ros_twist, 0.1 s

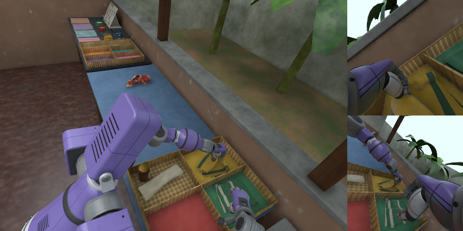R 557 -214 242, 21 23 -95, 64 71 31, 40, tips 15 20 124, 21 74 125, 4 75 125, -13 75 121. L 794 84 57, 25 0 -97, -97 1 -25, 0, tips 17 -43 122, 21 -57 125, 4 -56 125, -13 -51 122. Base. Camera 94 -388 1025, 41 63 -66, 88 -45 11

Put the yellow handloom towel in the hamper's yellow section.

right_twist: {linear: {x: 0.000, y: 0.000, z: 0.000}, angular: {x: 0.00, y: 0.00, z: 0.00}}
right_gripper: {position: 0.040}
right_thumb: {thumb_x: 0.000, thumb_y: 0.000, thumb_z: 0.000}
right_index: {index_x: 0.000, index_y: 0.000, index_z: 0.000}
right_middle: {middle_x: 0.000, middle_y: 0.000, middle_z: 0.000}
right_ring: {ring_x: 0.000, ring_y: 0.000, ring_z: 0.000}
left_twist: {linear: {x: 0.003, y: -0.012, z: -0.045}, angular: {x: 0.00, y: -0.14, z: 0.00}}
left_gripper: {position: 0.000}
left_thumb: {thumb_x: 0.000, thumb_y: 0.000, thumb_z: 0.000}
left_index: {index_x: 0.000, index_y: 0.000, index_z: 0.000}
left_middle: {middle_x: 0.000, middle_y: 0.000, middle_z: 0.000}
left_ring: {ring_x: 0.000, ring_y: 0.000, ring_z: 0.000}
cmd_vel: {linear: {x: 0.000, y: 0.000}, angular: {z: 0.00}}
